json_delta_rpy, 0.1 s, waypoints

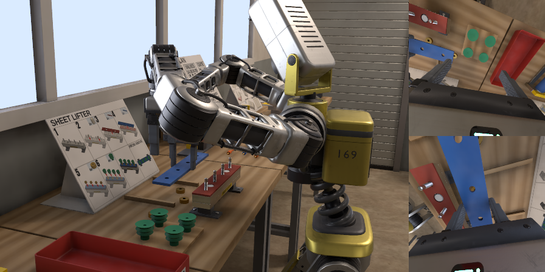R 395 -38 122, 1 -3 -100, 99 -10 1, 54. L 368 200 248, 0 0 -100, 0 100 0, 110. Base. Camera -4 1193 526, 25 -94 -24, -96 -27 2

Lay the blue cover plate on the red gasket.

{"right": {"position": {"x": -64.8, "y": -28.3, "z": 20.0}, "rotation": {"roll": -2.9, "pitch": 0.6, "yaw": -0.1}, "grip": 0.37}, "left": {"position": {"x": -0.3, "y": 0.1, "z": 0.0}, "rotation": {"roll": 0.1, "pitch": -0.1, "yaw": 0.0}}, "base": {"forward": -0.1, "left": 0.0, "turn_left": 0.0}}
